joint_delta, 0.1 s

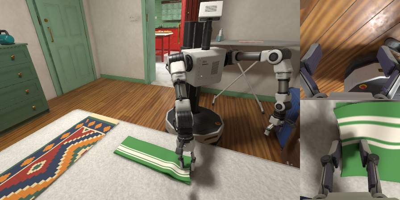R joints 113 29 61 -7 -34 21, 689 -521 543, 28 -1 -96, -67 -72 -18, 35. L joints 107 0 90 0 -17 0, 563 249 407, 0 0 -100, 0 -100 0, 96. Torso joints 325. Camera 1101 -828 1122, -85 29 -45, 33 94 -3

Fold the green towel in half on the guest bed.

R502521510569517421498 L500499499499499502500
